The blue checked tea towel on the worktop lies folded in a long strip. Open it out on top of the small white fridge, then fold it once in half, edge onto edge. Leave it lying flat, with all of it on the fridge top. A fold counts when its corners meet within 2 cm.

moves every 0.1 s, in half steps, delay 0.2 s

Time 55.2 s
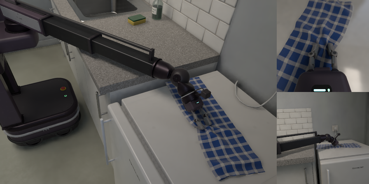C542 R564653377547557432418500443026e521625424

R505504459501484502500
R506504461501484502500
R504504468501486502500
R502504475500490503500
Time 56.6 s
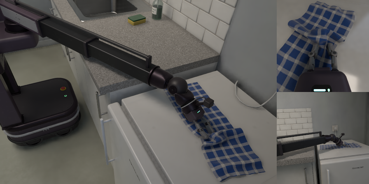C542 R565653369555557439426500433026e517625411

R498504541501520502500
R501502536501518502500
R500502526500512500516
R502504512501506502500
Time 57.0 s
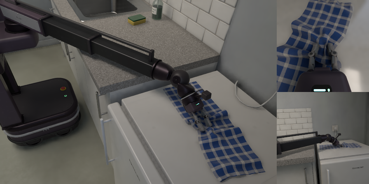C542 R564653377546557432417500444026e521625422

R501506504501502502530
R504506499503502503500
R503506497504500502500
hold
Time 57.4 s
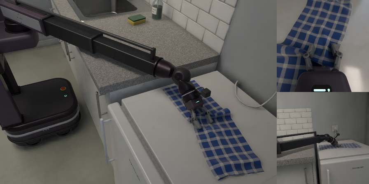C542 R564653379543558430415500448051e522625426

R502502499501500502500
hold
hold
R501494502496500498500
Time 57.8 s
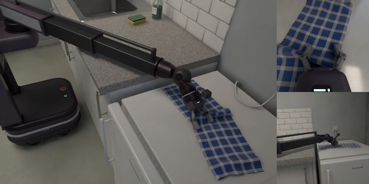C542 R565653379542559431415500448057e523625425

R502486506491500495497
R501476520485500492496
R497470534484500490515
R498476538488500492503
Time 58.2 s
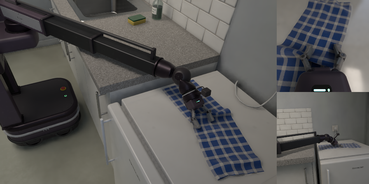C542 R565652380544554428415500448054e522625426

R499484530492500496500
R500492516496500498500
hold
R500500500
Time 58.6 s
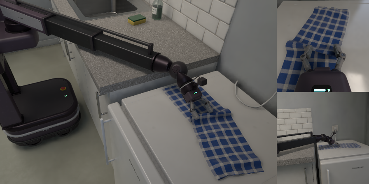C542 R565648386546546424415500448056e520625435

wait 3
R500496500
R500484500e500484500
R500466500e500468500
R500450500e498458501
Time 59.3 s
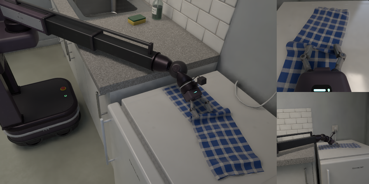C542 R565647387546546424415500448056e520625436

R500442500e498454504
R500442500e498454504
R501448502e500456503
R500458500e502456499
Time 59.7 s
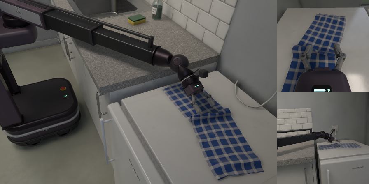C542 R564638386546545424415500448056e520616436

R500476500e502470499
hold
hold
hold
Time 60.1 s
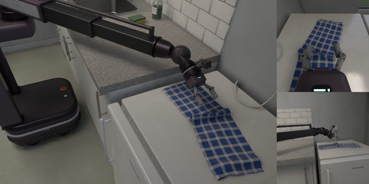C542 R564630387546546424415500448056e520607436

hold
R500498500
R500494500
R500484500e500486500
R500480500e500480500
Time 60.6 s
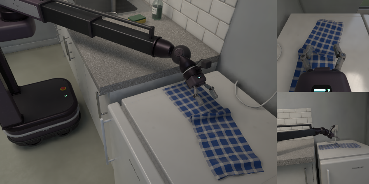C542 R565630387546546424415500448056e520608436

R500486500e500486500
hold
hold
R492508512513506487460
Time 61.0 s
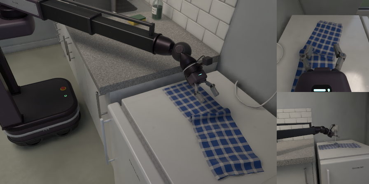C542 R565627387546546424415500448056e520604436

R482516525529512473460
R469524541548520458460
R461532550563528450462
R459536555570536452500
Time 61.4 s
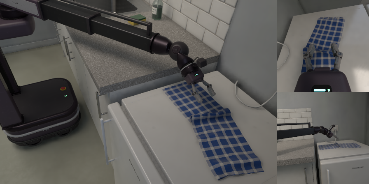C542 R562629390548551428413519455039e518604437

R459538555571540457500
R461538556571544464500
R461538556569548471500
R462538558569552477500
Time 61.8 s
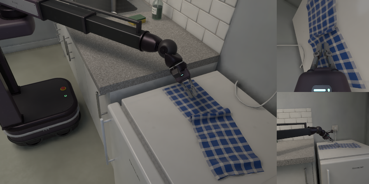C542 R553637402551566445421561499005e508604441

R462536558567556481500
R464534553565556488500
R468534550564552496500
R477536538561540511500
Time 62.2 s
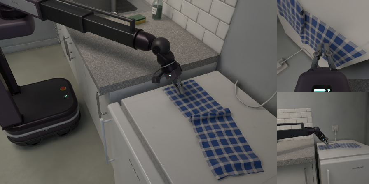C542 R545644414545581463443558558005e502604444

R486534524555526525500
R496524508540512529500
R501516502526504525500
R503506500514500517500
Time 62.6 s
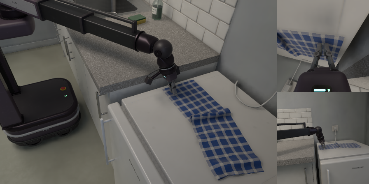C542 R540651421529595490459522589005e504604440

hold
R500500500
hold
hold
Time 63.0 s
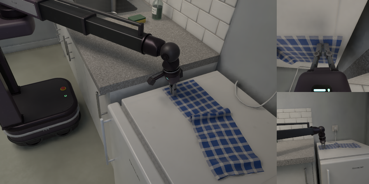C542 R541652422520598499458510590005e510604435

R502502499
R502504499
R500504500
hold
hold
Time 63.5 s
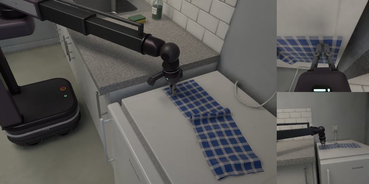C542 R541652421520598498458510590005e510605435

R502504509500504500500
R504504523503508500500
R508502538507514499500
R512502549510518499500
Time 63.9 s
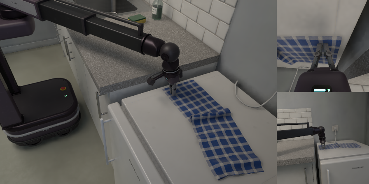C542 R540652422520598498459510591003e510605436

R515502553511520501497
R518502550510518502500
R518502540508514501500
R516502531506510501507
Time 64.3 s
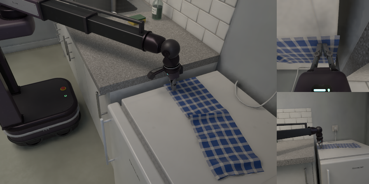C542 R542653431519598502470504595004e511605442

R510502515503506500500
hold
R503502500
hold
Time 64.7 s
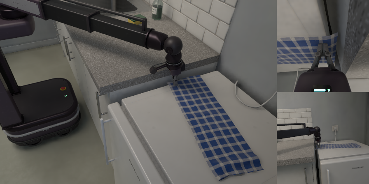C542 R545653438519598504478500598002e514605447

hold
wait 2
R504502499491498502500
R507504496478498505500
R512502495466498510500
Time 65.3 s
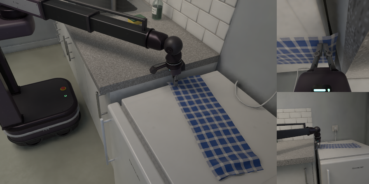C542 R545653438519598505478500598004e514605447

R517498496458498512513
R527492498452500514500
R538482505452502514500
R559474518455504514500
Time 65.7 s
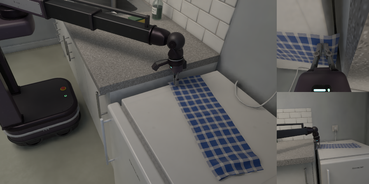C542 R546652437513598484476519595004e518605456

R578470531458504512500
R589478538471506506500
R587486542485506497500
R572494536494504492500
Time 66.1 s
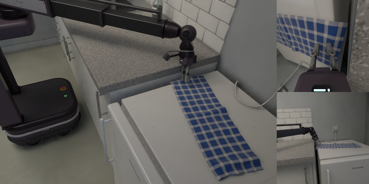C542 R558648441502588453475546585018e534605472

R550498529499502490500
R524500514
hold
hold
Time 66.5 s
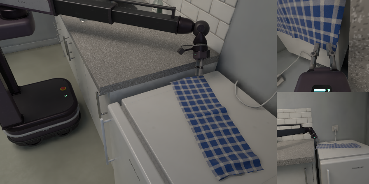C542 R573646448504585447479553583018e547605481

hold
hold
R500502500
R500504500
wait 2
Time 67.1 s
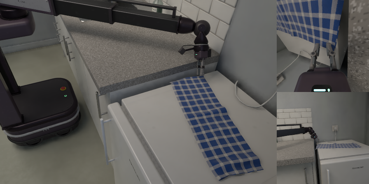C542 R574646449505585447480552583018e548605482

hold
R503502497503492495500
R506506492509484490500
R510508487516478484500
R514510486522474479500
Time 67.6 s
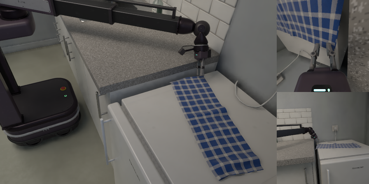C542 R575647449507585448479552583018e547605481

R512510490529476476500
R512510495536482478500
R509510498543492483500
R508510504548500492500
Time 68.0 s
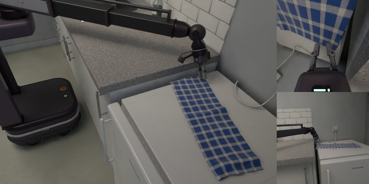C542 R577649446527590465471542586018e540605472

R506510508548508502500
R506508513543514508500
R504508515529518513500
R500508513511518517500
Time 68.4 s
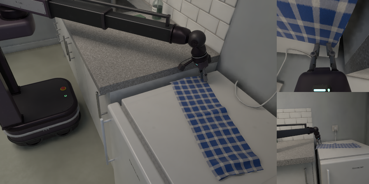C542 R579651447534594495473515595018e539605459

R499506508503510513500
hold
hold
R500504500498500501491
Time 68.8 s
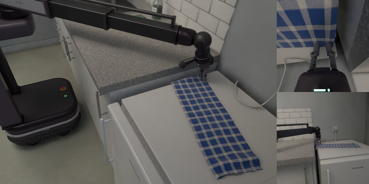C542 R579652450525597504483500599017e544605457

R500504500498500501491
R500504500501500502491
R502504499501500502494
R502504499
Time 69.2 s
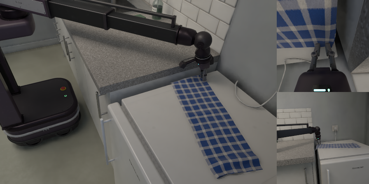C542 R579652450525597504483500599011e544605457

hold
hold
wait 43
R501502502499500498500
R502498499504498492500
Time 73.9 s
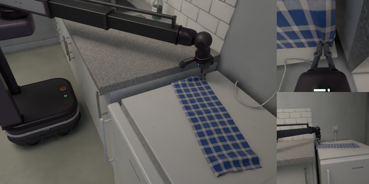C542 R579652449524597504483500599004e544605457

R499494496509496482500
R494484489513494471500
R487472487513492463500
R485470489509492464500
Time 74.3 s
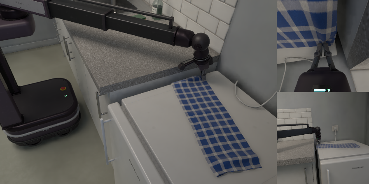C542 R579652449533594509481497598002e541606455

R487476490505494472500
R492486494
R499496498501500494500
R501500502
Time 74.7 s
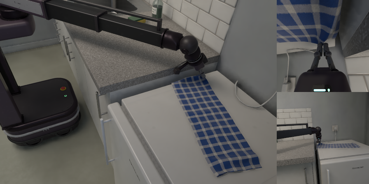C542 R576646447552584517476496597002e529605450

R500500500500500500500
hold
R499498498500500500500
R491490495502498493500
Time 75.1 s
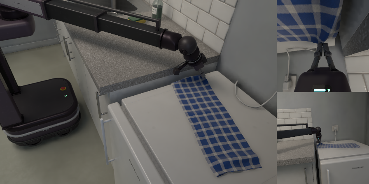C542 R576646446553583517476496597002e528606449

R479480487504494483500
R465466477507490471500
R459456472508488462500
R464458475507490465500
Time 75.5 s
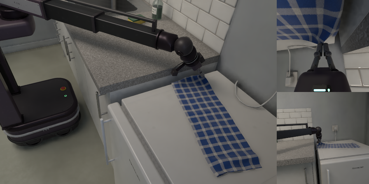C542 R573643445559578520473496596002e524605447

R473468483505494475500
R488482492504496486500
hold
hold
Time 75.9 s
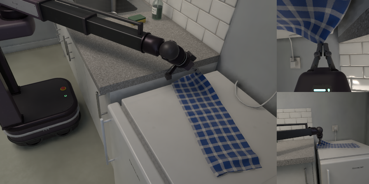C542 R566636440573562527466498594002e510605440

hold
hold
R493490482501500494500
R488482463501500486500
R477470441505500478500
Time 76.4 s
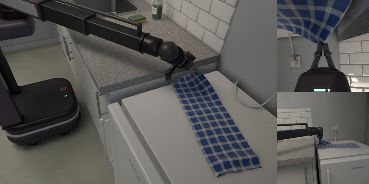C542 R566635440574561528466498594002e509605439

R470464429507500474500
R460460421505498475500
R453462425504498476500
R442468434502498480500
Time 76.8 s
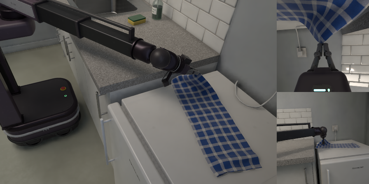C542 R560629426583547530465501594002e501606428

R433476441500496484500
R423488457496496493500
R416502474494496499500
R412512495492494506500
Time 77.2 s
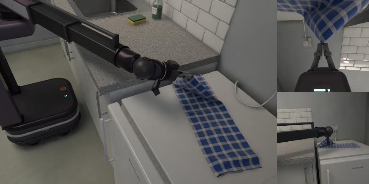C542 R547623412588536533464505593002e487606413

R412522510489492512500
R414530522488492517500
R417536525487494521500
R421544521485494528500
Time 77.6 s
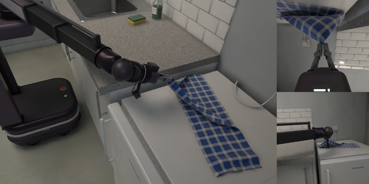C542 R529626412584543534459509591002e471606412

R426552517483494535500
R435560512481494539500
R444562510479496544500
R456558510479496546500
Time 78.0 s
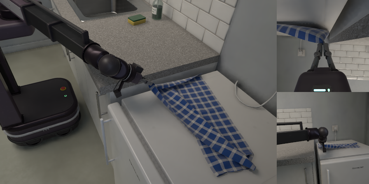C542 R512636416571563531453510588002e460605418

R465550508479496546500
R475538505482498541500
R485524504486500530500
R494512502
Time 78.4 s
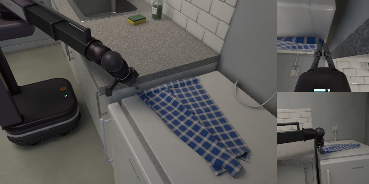C542 R503648418546586521448507585002e461606424

R498504501498500504500
R500500500500500503500
hold
hold
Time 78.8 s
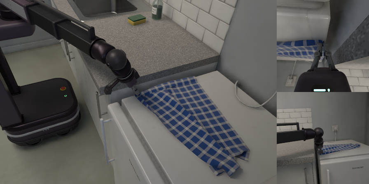C542 R501650418538591517448506585002e464606426

hold
hold
R502500499500500500522
hold
R500500500
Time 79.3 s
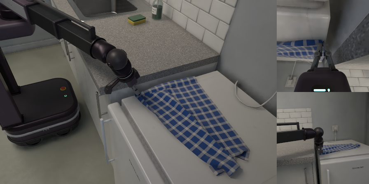C542 R502650418537591517448505585002e465605426

hold
hold
hold
R496496498502500493500
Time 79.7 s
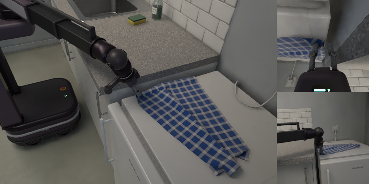C542 R502650418537591517448505585024e465605426

R491486495506498482500
R488476486502494467500
R495466478487486456500
R513466471467476454500
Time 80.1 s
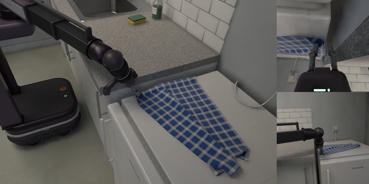C542 R500648417545587520447508585024e462605425

R536474465444470464500
R557478463429468474500
R566478463422466479500
R570474460419466484500
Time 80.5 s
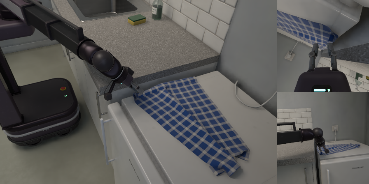C542 R505642411566575506441547565024e454605424

R576472457416466489500
R585474455416466499500
R592480452415466511500
R600486451414470522476
